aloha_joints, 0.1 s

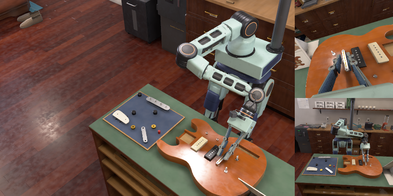R joints 17 92 75 118 -144 91 -71, 549 265 919, 74 -1 -68, -2 -100 -1, 21. Torso joints 431. Base. Camera 1390 715 2097, -51 -54 -67, -68 73 -7
[0.295, 1.599, 1.314, 2.067, -2.521, 1.596, -1.248, 0.15, 0.431, 0.000, 0.000, 0.000]

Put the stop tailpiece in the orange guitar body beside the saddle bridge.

[0.323, 1.585, 1.332, 2.089, -2.506, 1.598, -1.263, 0.38, 0.435, 0.000, 0.000, 0.000]
